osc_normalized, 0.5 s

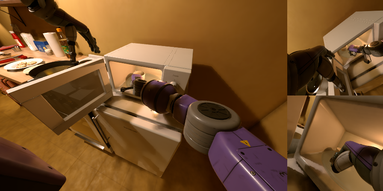R 645 304 22, 37 38 -85, 79 34 50, 0, tips 31 55 83, 19 37 120, 6 44 75, -10 40 67. L 448 392 271, 0 0 -100, -100 0 0, 96, tips 15 12 123, 21 -106 124, 4 -106 125, -13 -107 122. Camera 173 33 392, 70 29 -65, 39 -92 0

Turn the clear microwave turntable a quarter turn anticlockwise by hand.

[0.001, 0.002, -0.079, 0.000, 0.000, 0.000, 1.00, 0.000, 0.000, 0.000, -0.001, 0.010, 0.006, 0.000, 0.000, 0.000, 0.000, 0.000, 0.000, 0.000, 0.000, 0.000, 0.000, 0.000, 0.000, -1.00, 0.000, 0.000, 0.000, 0.000, 0.000, 0.000, 0.000, 0.000, 0.000, 0.000, 0.000, 0.000]
